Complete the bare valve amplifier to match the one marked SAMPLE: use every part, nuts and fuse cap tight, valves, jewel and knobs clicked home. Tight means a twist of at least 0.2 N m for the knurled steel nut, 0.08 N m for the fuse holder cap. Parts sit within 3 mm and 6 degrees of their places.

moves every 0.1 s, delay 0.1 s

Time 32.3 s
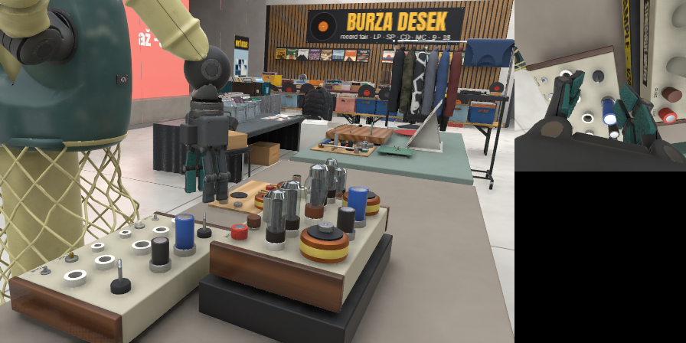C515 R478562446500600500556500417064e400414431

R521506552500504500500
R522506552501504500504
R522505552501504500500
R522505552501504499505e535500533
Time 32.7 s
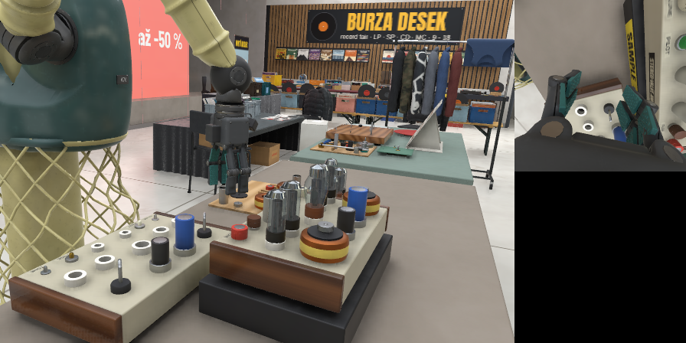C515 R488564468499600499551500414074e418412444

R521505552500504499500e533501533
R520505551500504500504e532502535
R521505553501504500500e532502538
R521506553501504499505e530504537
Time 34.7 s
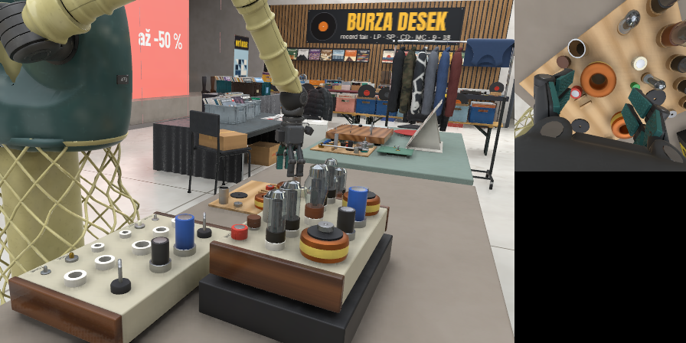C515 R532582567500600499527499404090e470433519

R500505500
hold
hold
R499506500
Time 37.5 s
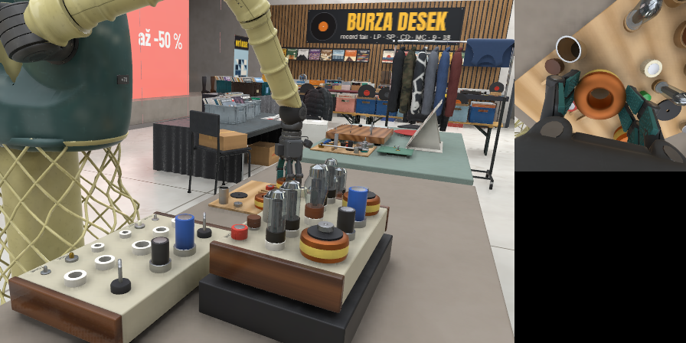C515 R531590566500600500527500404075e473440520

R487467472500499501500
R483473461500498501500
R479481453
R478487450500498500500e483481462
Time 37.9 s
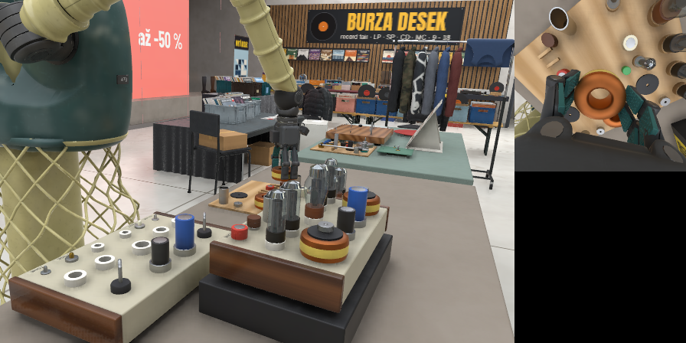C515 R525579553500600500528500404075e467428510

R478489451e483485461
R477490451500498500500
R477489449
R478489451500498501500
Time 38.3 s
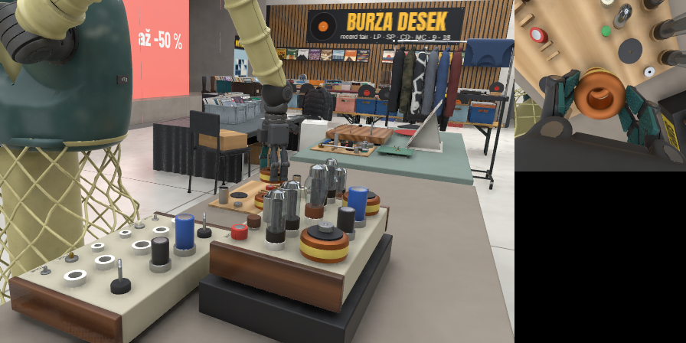C515 R515575532501600501531500405075e459420494

R478489451e478489463
R479489450499498500500e476489463
R479488451
R478488450500498500500
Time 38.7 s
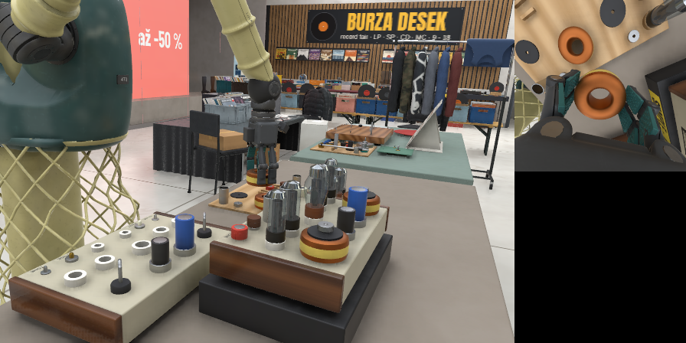C515 R505571511501600500534500406075e449414479

R478489450
R479490451500498501500e469495462
R479490451499498501500e468497462
R479489451
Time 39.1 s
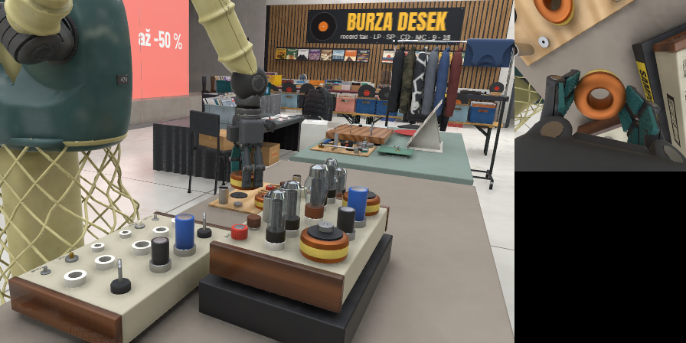C515 R496568489500600501536501407075e435411463

R479489451500499500500
R478489452500498500500
R478489450499498500500e461500467
R478489451499498500500e460502468
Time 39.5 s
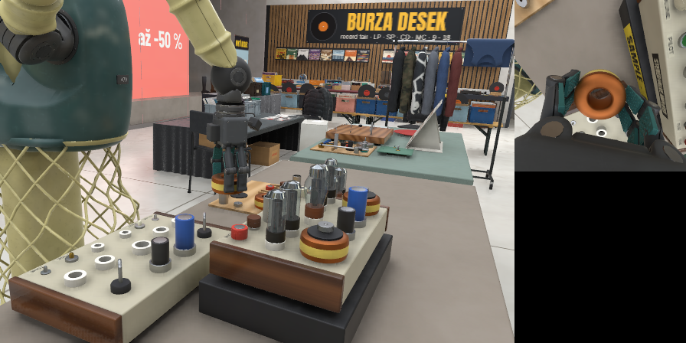C515 R486564468500600501539500408075e420410448

R479488451e459503470
R479488451500498500500e458504472
R478488451e458505474
R478488451499498500500e458506476
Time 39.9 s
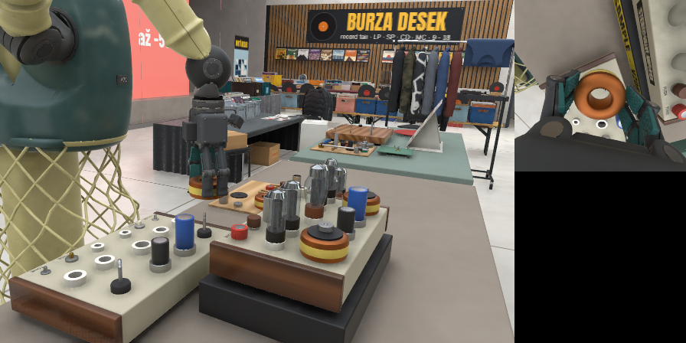C515 R476560447500600501541501409075e401411434

R478488452499498500500e458506478
R479488452e459508480
R479488451499499500500e460509482
R479488450499498501500e462509484
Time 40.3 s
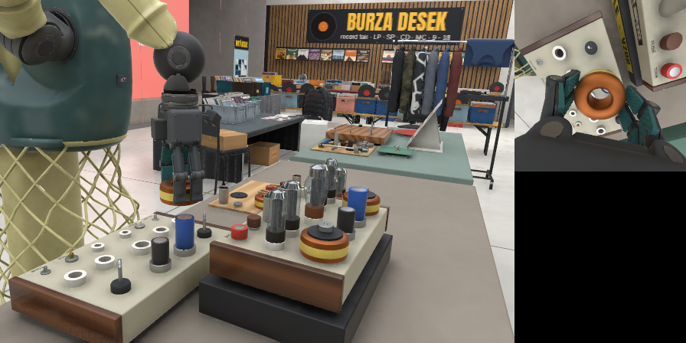C515 R466557426501600501543501410075e382414424

R479487449499498500500e463510485
R479489450499498500500e465511487
R480493452e471512489
R482503457499499501500e480516489
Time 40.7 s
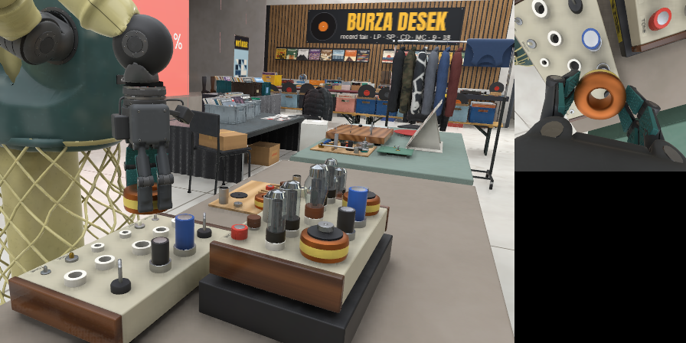C515 R456553405500600501546500411075e365419418

R485513463499499500500e489518489
R490524476499499500500e499518490
R495529488
R498528496
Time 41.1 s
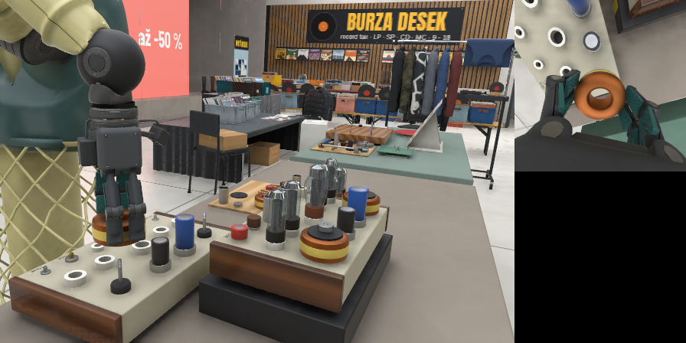C515 R450562391500600501548501412075e358427413

R500524501
R501518503
R501513504e506513495
R502508504e502512495
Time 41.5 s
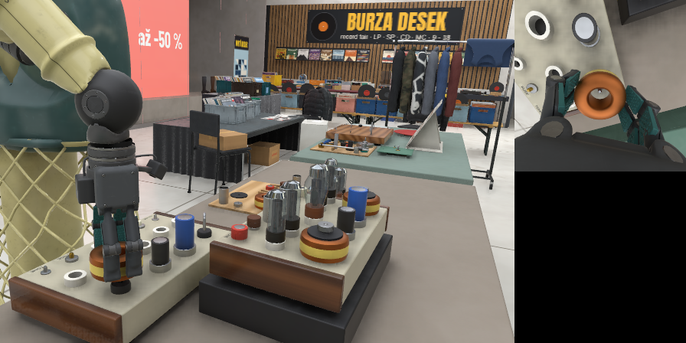C515 R449574390500600500547500412075e364432411

R501505504500500500500e501510496
hold
R500497503
hold
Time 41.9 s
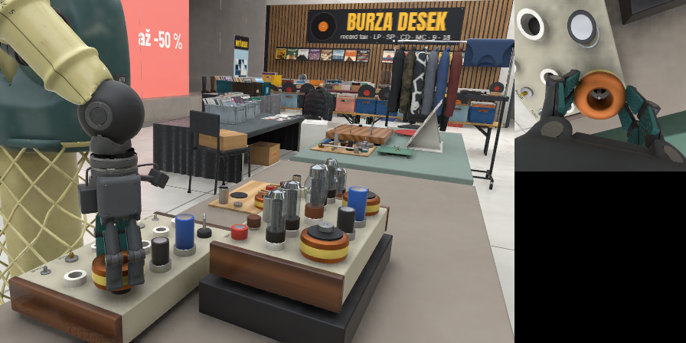C515 R450576390500600500548500412075e366434410

hold
hold
hold
hold
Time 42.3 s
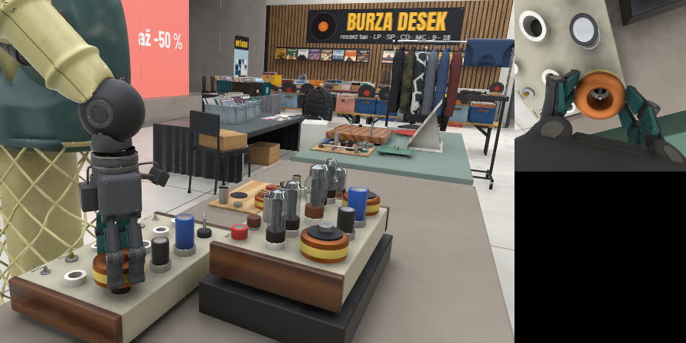C515 R450576391500600500548500412075e366433410

R499499500
hold
hold
hold
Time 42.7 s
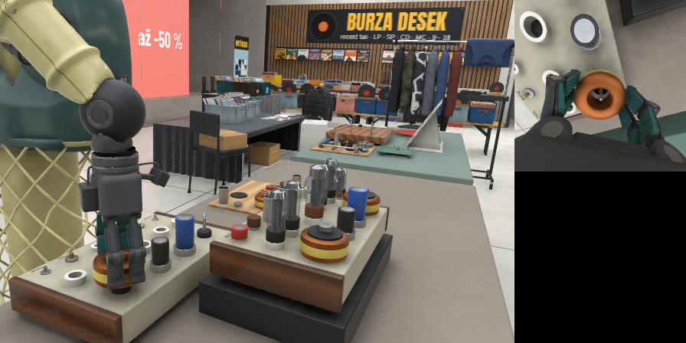C515 R450576391500600500548500412075e365434410

R500501498
R500504498
R500504500
R500502501
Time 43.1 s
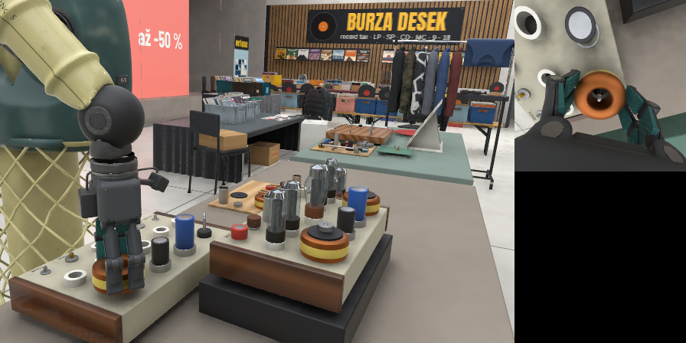C515 R450578390500600500548500412075e366436409

hold
hold
R500501503
R500500503
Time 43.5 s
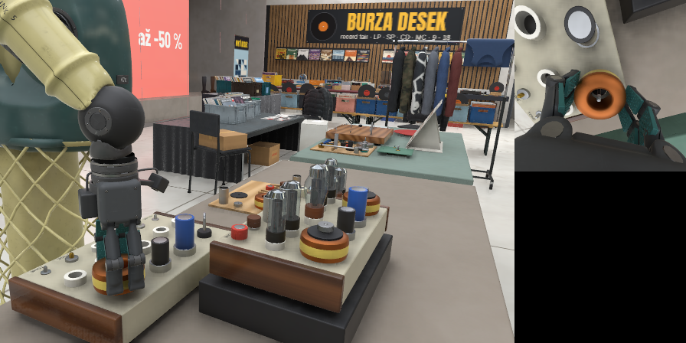C515 R450578390500600500548500412075e366436409

R500500502
R500498501
hold
hold
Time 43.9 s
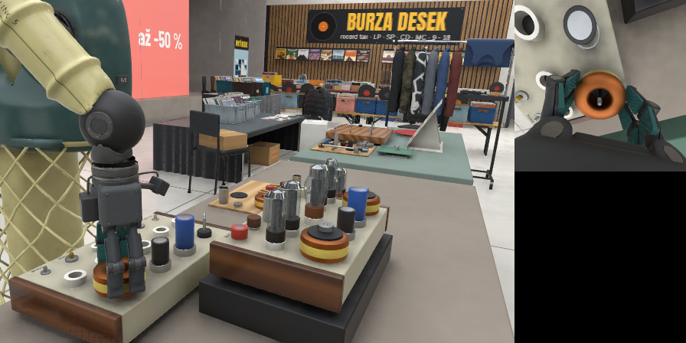C515 R450580391500600501548500412075e367437409

R500500501
R500504500
R500503499
hold
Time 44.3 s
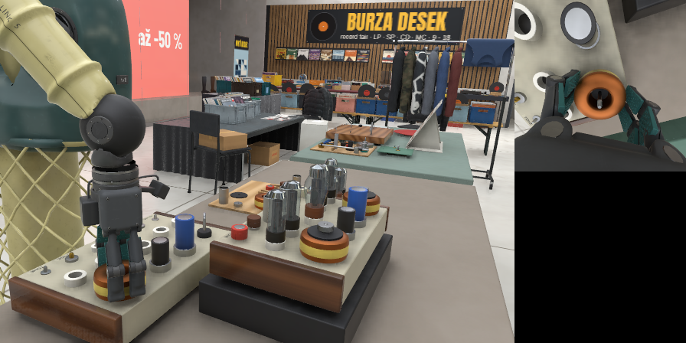C515 R450581391500600500547500412075e368437409

hold
R500501499500500500514
hold
hold
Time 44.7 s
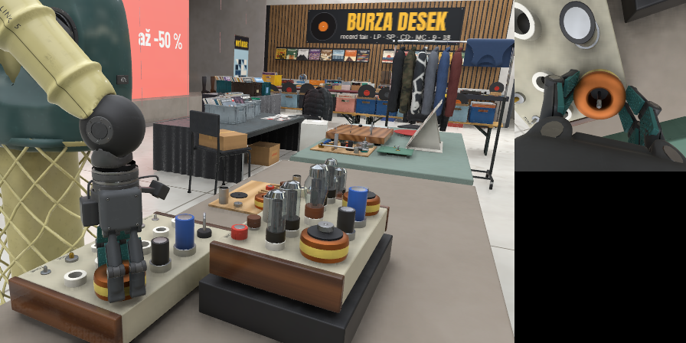C515 R450581390500600500548500412084e368438409

hold
hold
hold
hold
R500494501
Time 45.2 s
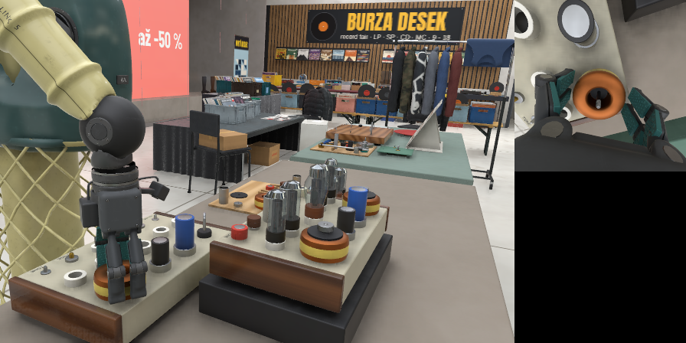C515 R450582390500600500548500412089e368438409

R500486501
R500478501e489490502
R500472502e487488503
R502466505e487483506
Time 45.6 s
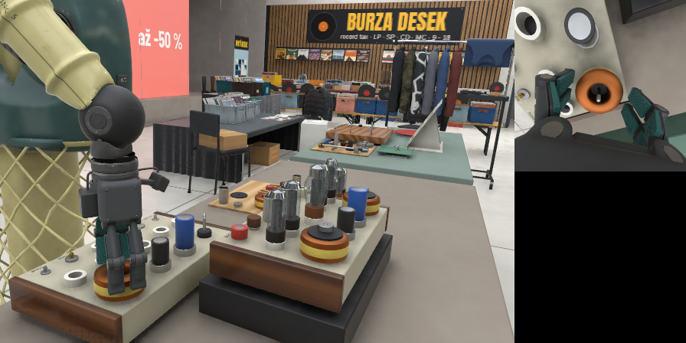C515 R450577390500600500548500412089e365435409

R505462510e490479509
R510466524500499500500e499478511
R515474537500498500500e510478513
R519487546500498501500e521482513
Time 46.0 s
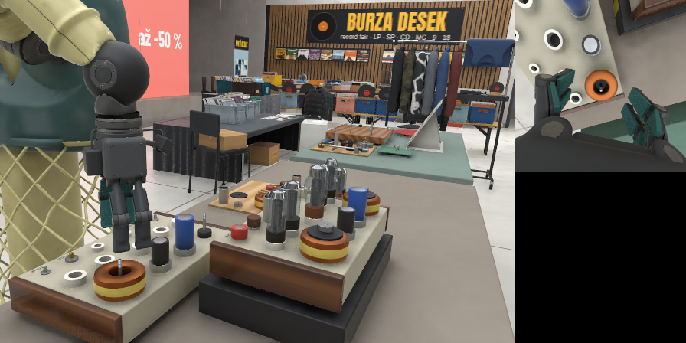C515 R452562395501600500548500412089e362427413

R520498549500498501500e529487512
R520505550500498500500e533490512
R520506550501498500500e534491513
R520506550501498500500e535493514
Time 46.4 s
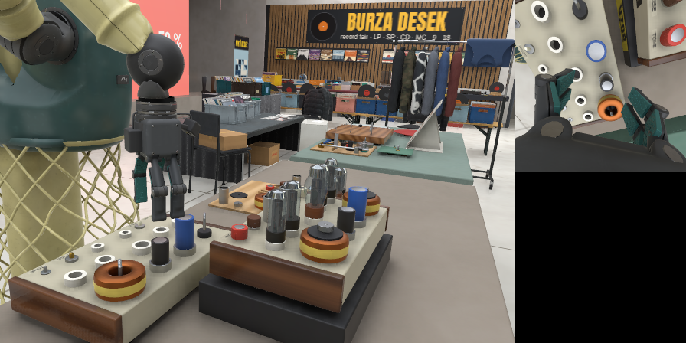C515 R461560415500600499551499414089e373420418

R521506551500498500500e537493516
R521506551500498499500
R520506551501498499500
R520505550501498500500
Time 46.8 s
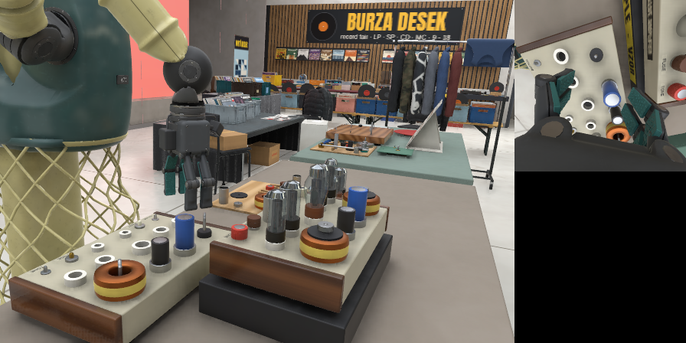C515 R470563436500600499553499415089e390416426

R521505550501498500500e538497522
R521506551501498499500e537498523
R521506551501498499500e537499525
R520505550500498500500e537499527
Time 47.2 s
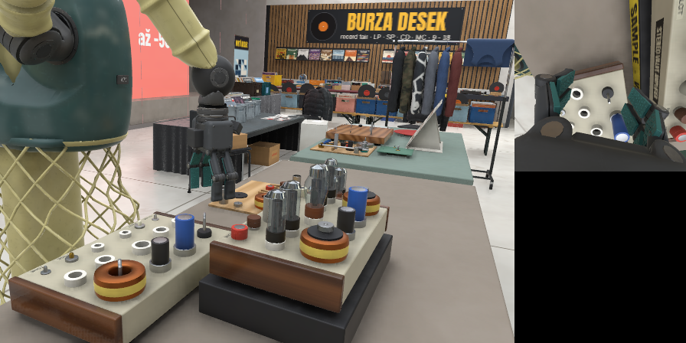C515 R480565457500600500556500417089e408414436

R520506550500498500504
R520506549501498499500
R520506548501498499500
R520505548501498500500e531504529
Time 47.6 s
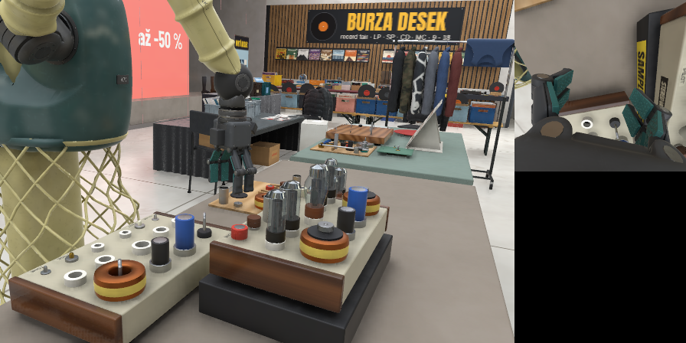C515 R489568479500600500558500419093e425413449

R520505549500498500500e530506529
R519506548500497499500
R520506549501497499503
R520505549501498500500
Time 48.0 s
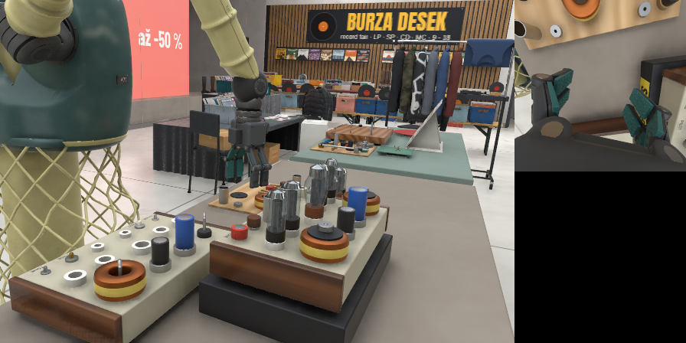C515 R498571500500600499561500421093e439415463

R520506549500498500495e526510532
R519508546
R517510543501498499500
R514512536
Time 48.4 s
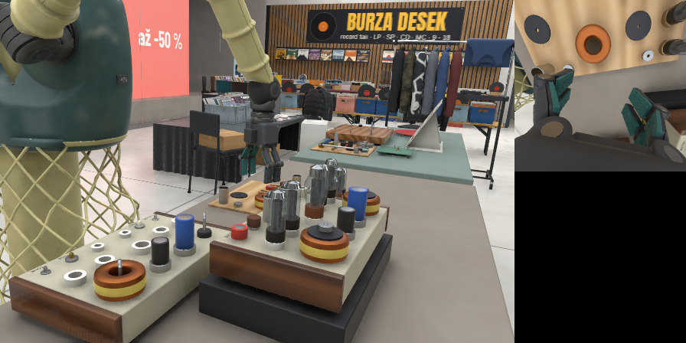C515 R507574520499600499563500422091e451419477

R512515529
R509518520500499500500
R506517512e512515510
R502515506
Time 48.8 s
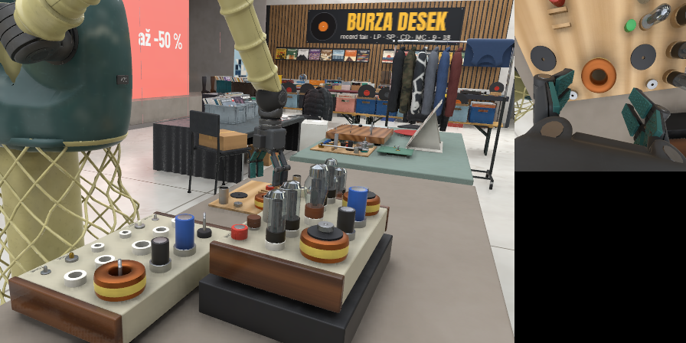C515 R513580533500600500564500423091e459425487

R501510502
R500506501
hold
hold
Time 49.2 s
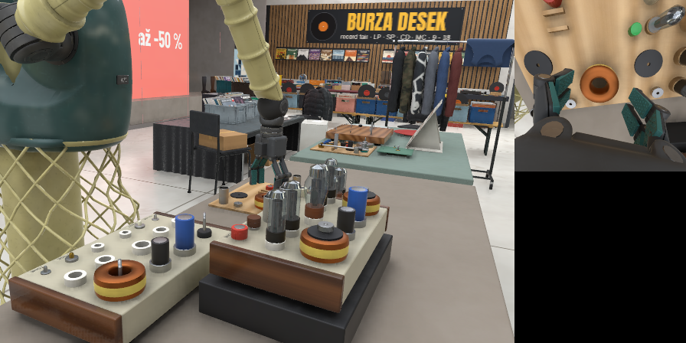C515 R513585534500600500565500424091e462429489

R500499500
hold
hold
hold
R500499499
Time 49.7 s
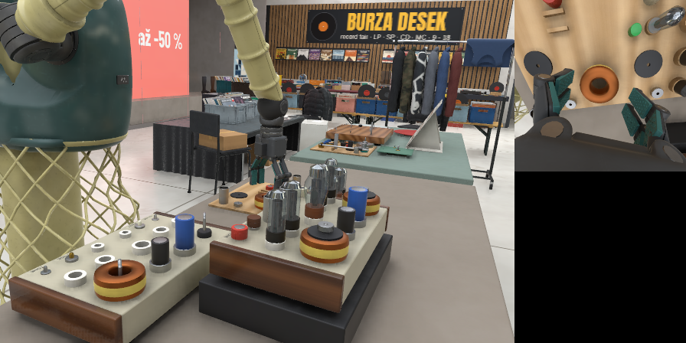C515 R514585535500600500565500424091e462428489

hold
hold
hold
R499506501
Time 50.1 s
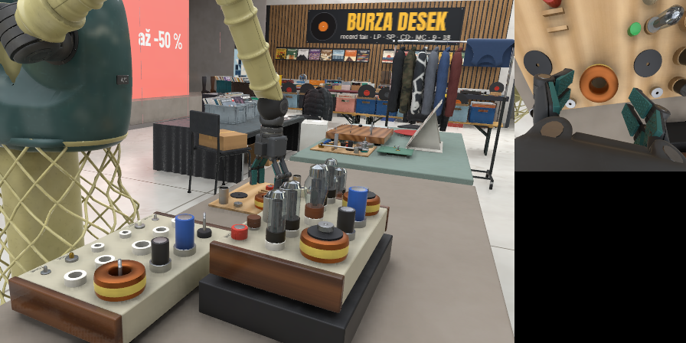C515 R514585534500600500565500424091e462428489

R499512502
R499517502
R499519501
R499517501
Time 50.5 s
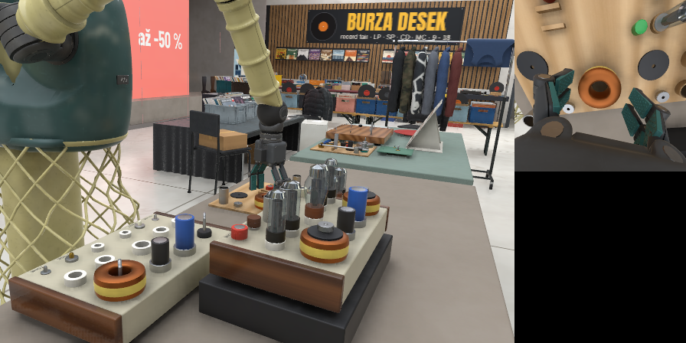C515 R513590535500600500565500424091e464431491

R500513501
R500509500
R500506500
R500503500
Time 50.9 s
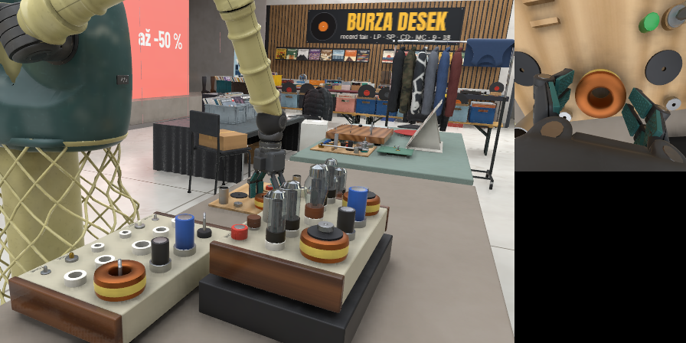C515 R513596535500600500565500424091e466435493

hold
hold
R500499500500500500460
R500499500500500500460e500502496
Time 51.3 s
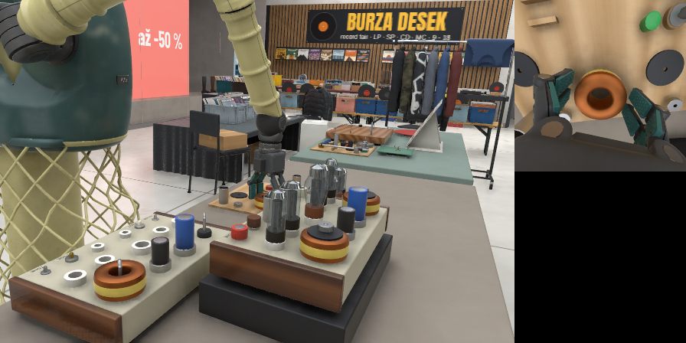C515 R513596535500600500565500424090e467436493

R500500500500500500460
R500500501500500500490
R500500501500500500490
R500500501500500500490
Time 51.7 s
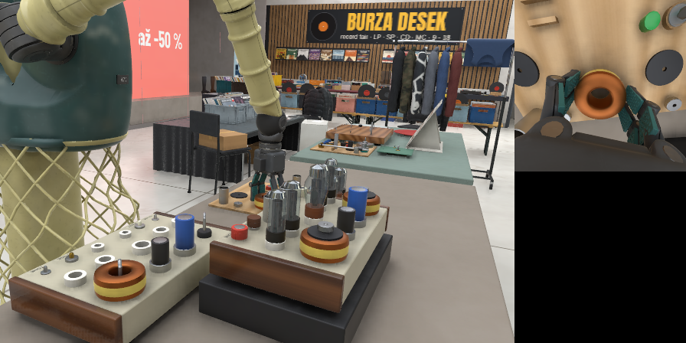C515 R513596535500600500565500424075e467436493

hold
hold
hold
hold
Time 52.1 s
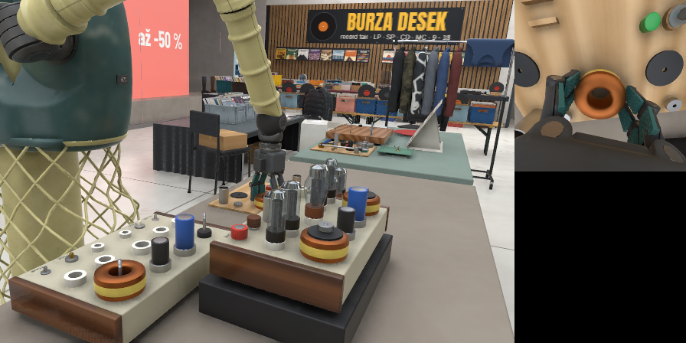C515 R513596535500600500565500424075e467436493

R499494500
R499487499
R499477497501499500500
R497470493500497500500
R494464484500495500500
